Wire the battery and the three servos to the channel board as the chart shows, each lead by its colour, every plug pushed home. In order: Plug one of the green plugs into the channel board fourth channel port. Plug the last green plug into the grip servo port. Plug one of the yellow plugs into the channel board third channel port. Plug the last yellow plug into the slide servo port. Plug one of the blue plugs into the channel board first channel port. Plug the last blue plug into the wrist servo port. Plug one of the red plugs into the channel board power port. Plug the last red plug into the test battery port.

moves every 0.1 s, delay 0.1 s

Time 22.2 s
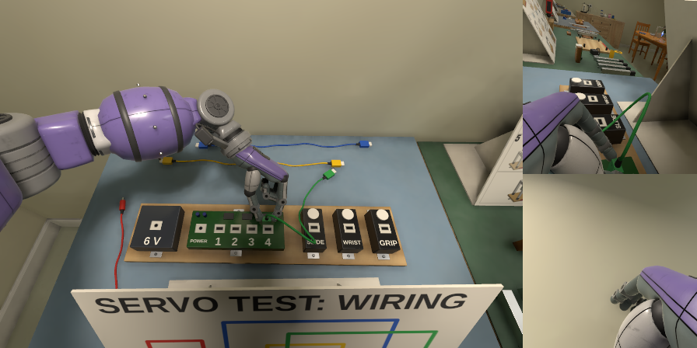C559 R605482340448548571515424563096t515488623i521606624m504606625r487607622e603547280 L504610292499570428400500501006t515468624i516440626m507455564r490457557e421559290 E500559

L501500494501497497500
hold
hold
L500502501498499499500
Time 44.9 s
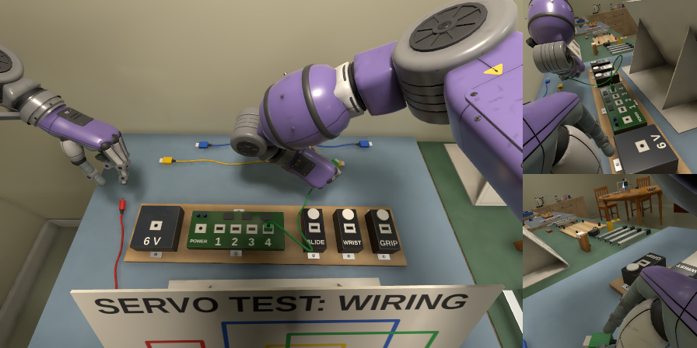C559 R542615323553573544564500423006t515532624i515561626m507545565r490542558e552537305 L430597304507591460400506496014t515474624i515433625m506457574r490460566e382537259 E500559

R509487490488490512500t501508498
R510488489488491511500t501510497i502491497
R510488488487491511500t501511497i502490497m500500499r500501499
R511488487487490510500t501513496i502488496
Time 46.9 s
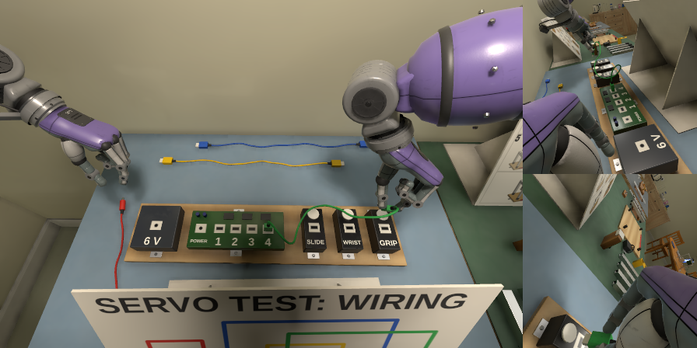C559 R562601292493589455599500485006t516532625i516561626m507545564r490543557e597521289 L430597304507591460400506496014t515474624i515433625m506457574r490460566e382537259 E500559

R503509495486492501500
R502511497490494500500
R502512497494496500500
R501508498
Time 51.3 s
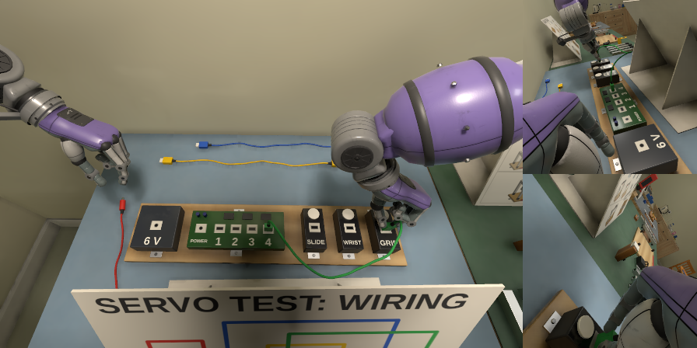C559 R564612289506593463600495503002t514536623i515562626m506545563r490543556e594527292 L430597304507591460400506496014t515474624i515433625m506457574r490460566e382537259 E500559

R501505499500515500500
R500505499500515500500
R500505499500504501500e499501500
R500506498500493501500
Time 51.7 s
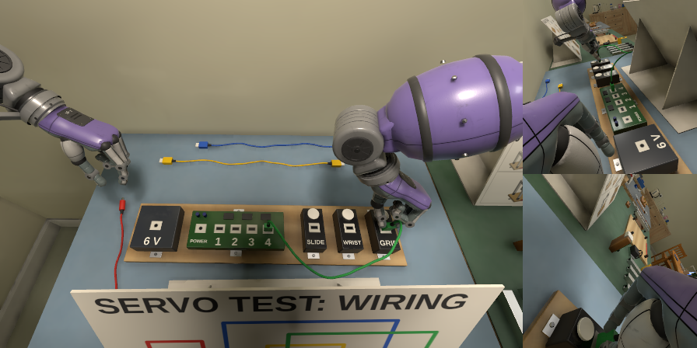C559 R564612289501593462599494489002t512537623i515562626m506545562r490543556e595528291 L430597304507591460400506496014t515474624i515433625m506457574r490460566e382537259 E500559

R500506498500491500500
hold
R501504499500499501500
R501501499500500502500
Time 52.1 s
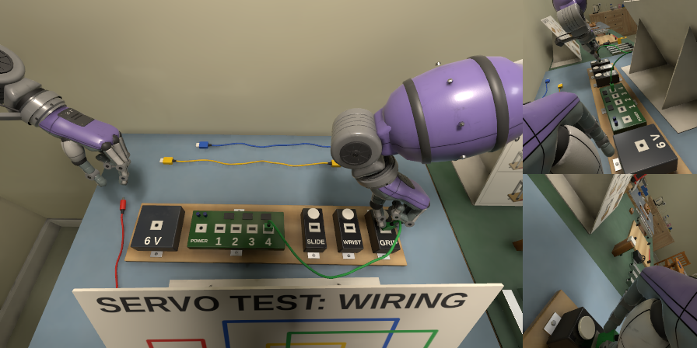C559 R564612289504593462600494497002t512537623i515562626m506545562r490543556e594527292 L430598304507591460400506496014t515474624i515433625m506457574r490460566e382537259 E500559

R501501499
hold
hold
R500504499500500499500
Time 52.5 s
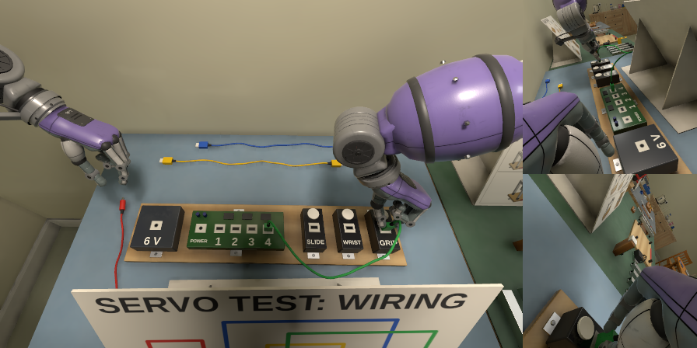C559 R564612289503593462600496497002t513536623i515562626m506545562r490543556e595527291 L430597304507591460400506496014t515474624i515433625m506457574r490460566e382537259 E500559

R500506499
R500507499500500499500
R500507498
R500507498
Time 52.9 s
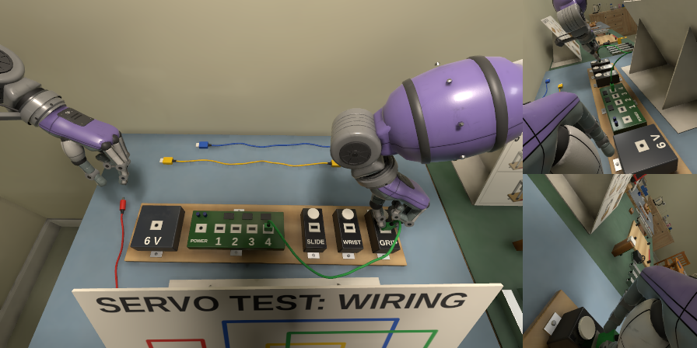C559 R564613289505593462600494497002t512537623i515562626m506545562r490543556e594527292 L430597304507591460400506496014t515474624i515433625m506457574r490460566e382537259 E500559

hold
R501504499
R501502499
R501502499500500501500
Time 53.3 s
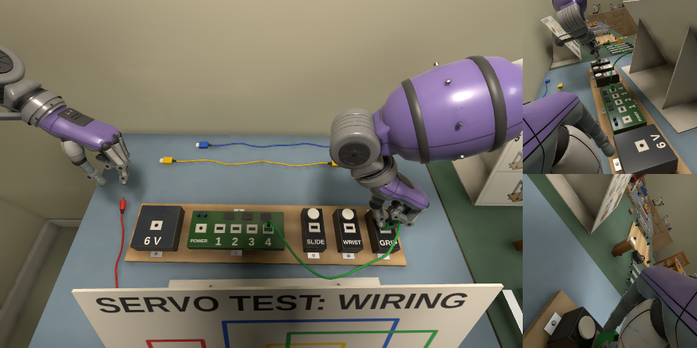C559 R564612289505593462600494497002t512536623i515562626m506545562r490543556e594527292 L430597304507591460400506496014t515474624i515433625m506457574r490460566e382537259 E500559

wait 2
Rt507532484i508462480m500500501r500500501
Rt504517494i504478491m500499505r500499504
Rt503498500i501497498m500499509r500500507
R500502499t503491501i500505499m500499509r500498508
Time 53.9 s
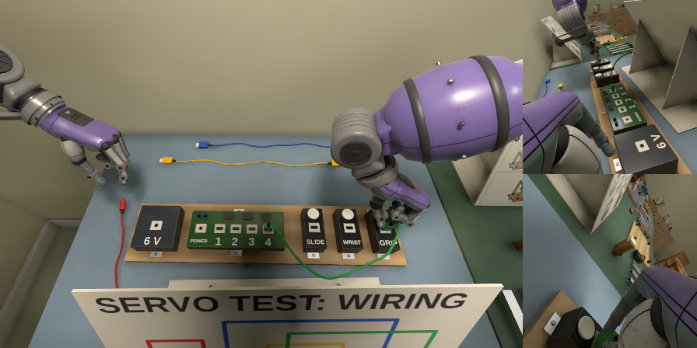C559 R564612289504593462600494496003t513536623i515562626m506545564r490542557e594527292 L430597304507591460400506496014t515474624i515433625m506457574r490460566e382537259 E500559

Rt503491501i500505500r500498506
Rt501491501i499505500m500499503r500498504
Rt500497500i499502500m500500502r500499503
hold
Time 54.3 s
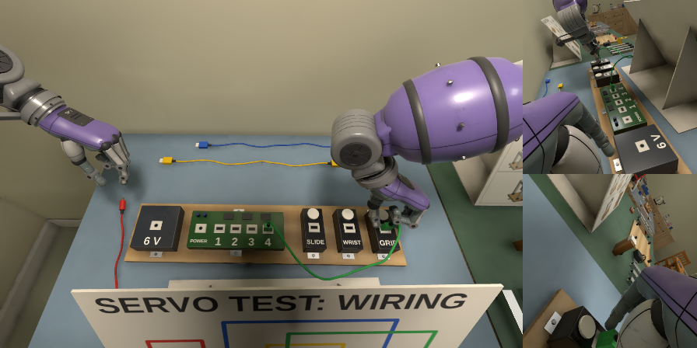C559 R563613289504593462600494496014t515526624i515567625m506543573r490540565e594527291 L430597304507591460400506496014t515474624i515433625m506457574r490460566e382537259 E500559

R501499502t500502500i500499500
R501495504
R500491508r500501500
R500488510
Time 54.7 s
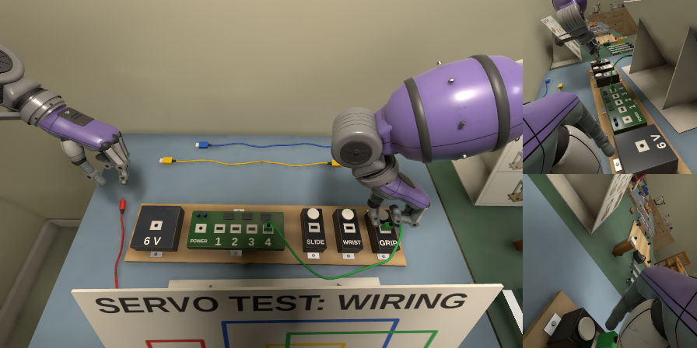C559 R564612289504593462600494497014t515527624i515567625m506544574r490540567e594527291 L430597304507591460400506496014t515474624i515433625m506457574r490460566e382537259 E500559

R500484511r500500499
R500481510r500500499
R500484507
R500492504
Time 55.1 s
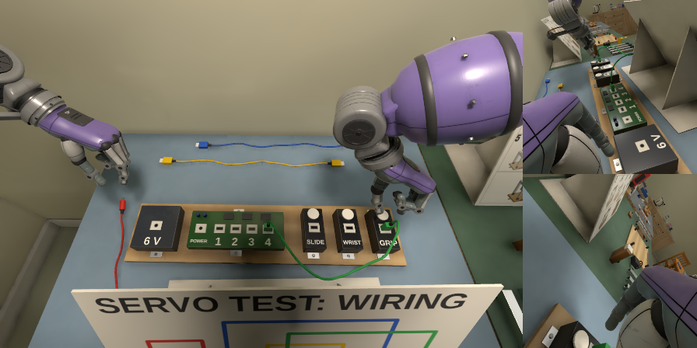C559 R564605294504593462600494497013t515527624i515567625m506544574r490540566e595523291 L430597304507591460400506496014t515474624i515433625m506457574r490460566e382537259 E500559

hold
hold
hold
hold
R500495500499504502500 L500492501502497502500i500499500
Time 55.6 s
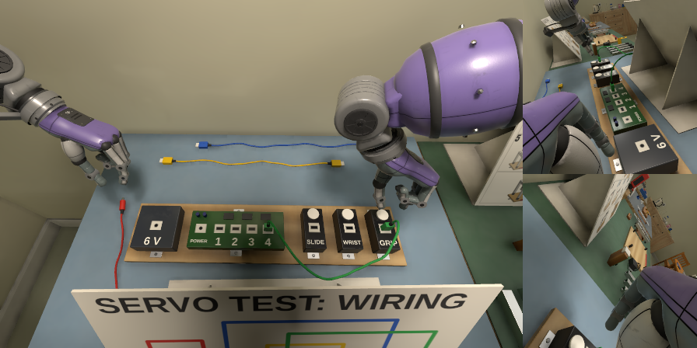C559 R564603295504593462600494497013t515527624i515567625m506544574r490540566e595522291 L430597304507591460400506496014t515474624i515433625m506457574r490460566e382537259 E500559

R500489500497509503500 L501484502504494504500
R500487500496513504500 L502482502506491506500
R499487500495516505500 L503485503507488508500
R498487500495517506500 L503489505508487509500
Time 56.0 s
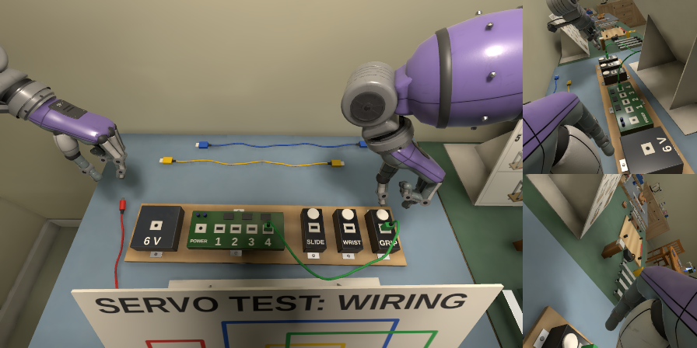C559 R563600295496591459599498486013t515527624i515567625m506544574r490540566e597521289 L430592305505593465401501489014t515474624i515432625m506456574r490460566e380534255 E500559

R497487500495518506500e509495492 L504491507509486510500
R497487500495518506500 L504493509509486510500
R496486499495518506500 L505494510509486509500
R496486499494518506500 L505497510509487509500
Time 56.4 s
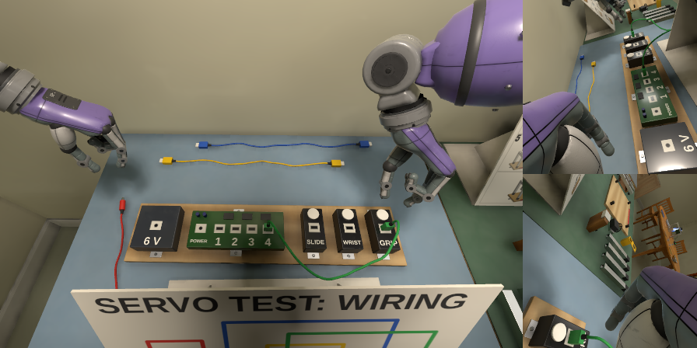C559 R561594294477587456592504461013t515527624i515567625m506544574r490540566e601519285 L431589308497597477406489469014t515474624i515432625m506456574r490460566e378531249 E500559

R495487499494518506500 L506500511509487510500
R495487499495518506500 L506502513509486510500
R495487499495518506500 L507504513509486510500
R494488499494518507500 L507505513509486510500
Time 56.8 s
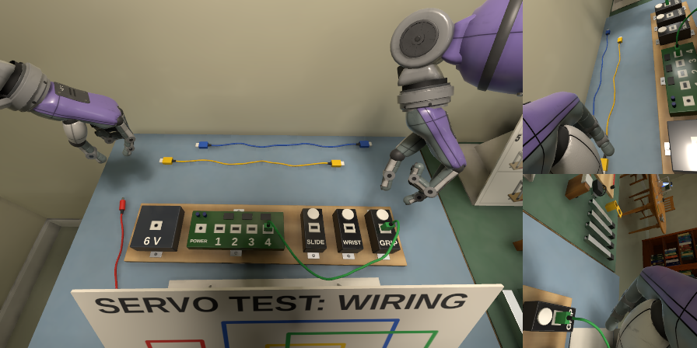C559 R559588294459581458578508438013t515527624i515567625m506544574r490540566e606519281 L433588314486598488416482449014t515474624i515432625m506456574r490460566e378530248 E500559

R494489498494518507500 L507507514509486510500
R495489498495518506500 L507509514509487509500
R495489498495518506500e511499486 L507510514509487510500
R495490497495518506500 L507512514509486510500
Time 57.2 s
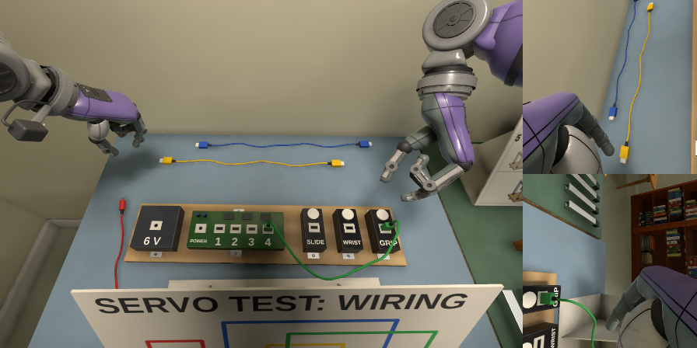C559 R556582294442574466558508419013t515527624i515567625m506544574r490540566e610520276 L435591320474596496431479431014t515474624i515432625m506456574r490460566e379532253 E500559

R495492498495517506500 L507513515509486510500
R495493498494518507500 L507514515510486510500
R496493498494518507500 L507515514510486510500
R498495498495516506500 L507516513509487510500e518513527
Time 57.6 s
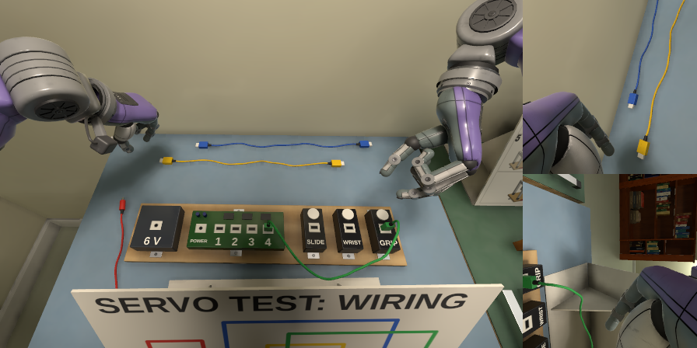C559 R553578293428565478534506406013t515527624i515567625m506544574r490540566e615521270 L438596326461592502450480416014t515474624i515432625m506456574r490460566e384536262 E500559

R498496498496515505500 L507517513509486510500
R498497498496512504500 L506518512509486511500
R499498499497509503500 L505519511509486511500
R500499500499505502500 L504520510509486510500
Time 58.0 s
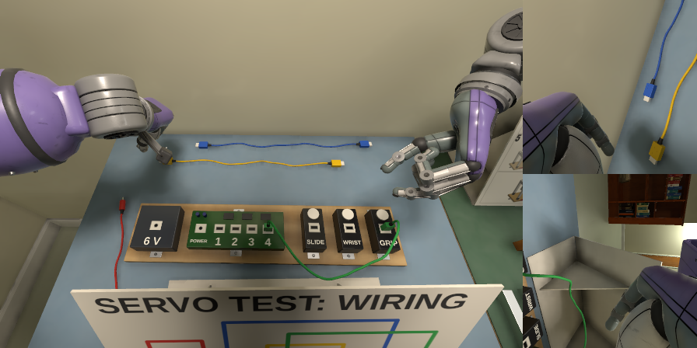C559 R551576293420559490513501401013t515527624i515567625m506544574r490540566e619523263 L440603332447585504470486406014t515474624i515432625m506456574r490460566e392543273 E500559

R500500500 L504520508509487510500
L503518506508488510500
L503517505507489508500
L502518503505493506500
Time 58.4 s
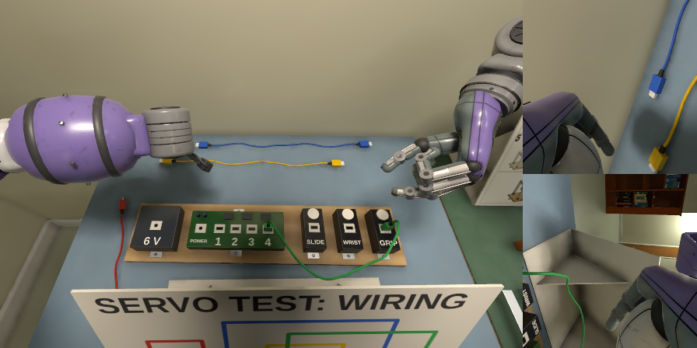C559 R551576293418558493508500400013t515527624i515567625m506544574r490540566e620523261 L441610335437577503488494401015t515474624i515432625m506456574r490460566e403552282 E500559

L502519502503496504500
L501513501
hold
hold
